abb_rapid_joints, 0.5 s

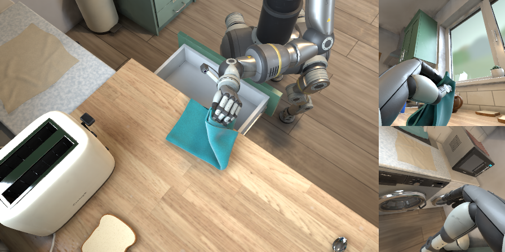R joints 108 23 -92 110 -119 87 -91, 550 23 1115, 1 0 -100, 100 0 1, 81, tips 13 -10 103, 18 89 104, 3 89 105, -11 90 102, -24 88 86. L joints -7 26 24 103 -79 -59 129, 412 621 1010, 58 79 -20, 35 -47 -81, 0, tips 21 -42 101, 18 -52 106, 5 -42 103, -11 -41 102, -23 -44 92. Torso joints 265. Camera 481 965 1696, -1 -43 -90, -99 9 -4
T_ROB_R: MoveAbsJ [107.5,22.7,-91.7,110.1,-118.6,87.3,-91.5], vmax, fine, tool0;
T_ROB_R: g_MoveTo 80.6;
T_ROB_R: Set_thumb [12.5,-10.3,103.3];
T_ROB_R: Set_index [17.7,89.0,104.3];
T_ROB_R: Set_middle [3.3,89.5,105.3];
T_ROB_R: Set_ring [-10.5,89.9,102.2];
T_ROB_R: Set_little [-23.7,87.8,85.8];
T_ROB_L: MoveAbsJ [-7.4,25.6,23.7,103.1,-78.7,-58.8,128.7], vmax, fine, tool0;
T_ROB_L: g_MoveTo 0.0;
T_ROB_L: Set_thumb [20.8,-41.8,101.3];
T_ROB_L: Set_index [17.8,-52.4,106.5];
T_ROB_L: Set_middle [4.9,-41.9,103.0];
T_ROB_L: Set_ring [-10.7,-41.1,102.4];
T_ROB_L: Set_little [-22.7,-43.6,91.5];
Set_torso [264.9];

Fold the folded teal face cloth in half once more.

T_ROB_L: MoveAbsJ [-8.5,27.6,20.9,102.5,-78.6,-56.1,120.7], vmax, fine, tool0;
T_ROB_L: Set_thumb [19.2,-72.9,77.4];
T_ROB_L: Set_index [15.6,-23.0,92.2];
T_ROB_L: Set_middle [4.5,-35.8,99.1];
T_ROB_L: Set_ring [-10.7,-41.5,102.4];
T_ROB_L: Set_little [-22.8,-44.0,91.6];
